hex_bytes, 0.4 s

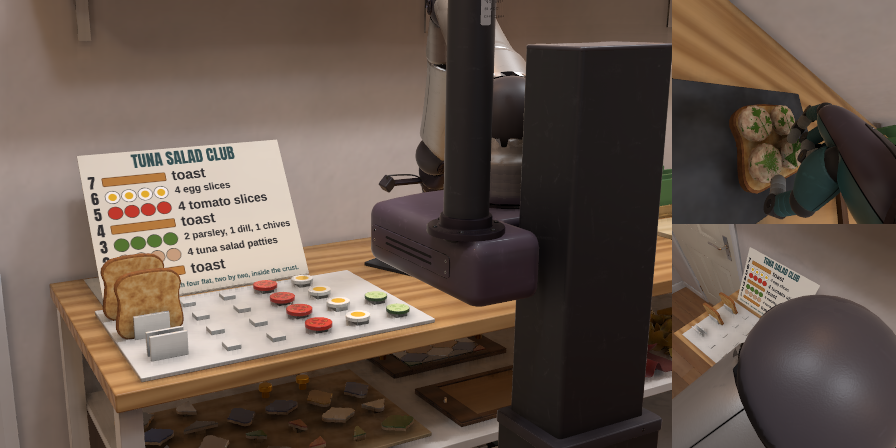R 209 478 1741, 21 98 2, -10 0 100, 26, tips 16 18 107, 16 74 108, 7 44 65, -10 41 57, -22 40 53. Base. Camera 529, 0 24 97, 100 1 0

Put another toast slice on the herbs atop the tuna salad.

7C88066F2800800800BBB8008008008008008008008018498027FA84480A7F482D800800800
